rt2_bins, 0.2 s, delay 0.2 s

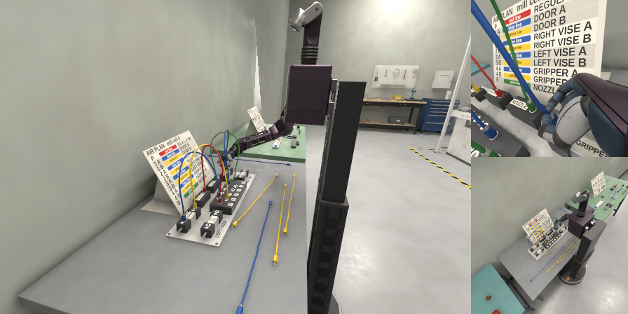R 428 -73 90, -24 80 -55, 96 29 0, 0, tips 14 29 91, 16 43 92, 5 38 52, -8 37 47, -18 36 42. Base. Camera 27 1043 541, 27 -91 -31, -95 -30 2

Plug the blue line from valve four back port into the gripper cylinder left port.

0 128 128 128 128 128 128 255 128 128 128 128 128 128 128 128 128 128 128 128 128 128 128 128 128 128
